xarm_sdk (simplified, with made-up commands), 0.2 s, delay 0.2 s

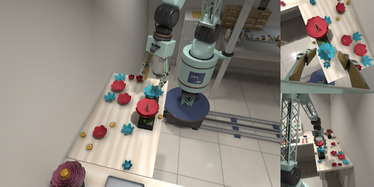R 575 -304 194, 18 -10 -98, -48 -88 0, 100. Base. Camera 1278 -208 788, -69 -17 -70, -23 97 0
arm.set_servo_cartesian([575.0, -304.1, 193.9, 180.0, -12.2, -28.7])
arm.set_gripper_position(483)
base.move(0.0, 0.0, 0.0)

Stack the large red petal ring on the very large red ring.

arm.set_servo_cartesian([560.4, -351.7, 204.3, 179.8, -9.9, -24.9])
arm.set_gripper_position(502)
base.move(0.0, -0.1, 0.0)
